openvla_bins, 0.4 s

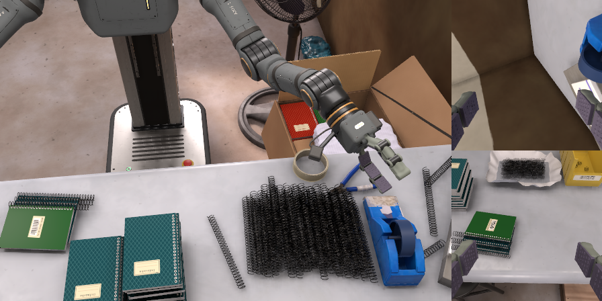R -542 -91 871, 8 100 2, -99 8 -6, 106. L 309 62 803, 53 80 -29, 9 29 95, 106. Camera 880, 0 -63 -78

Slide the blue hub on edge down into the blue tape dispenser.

done
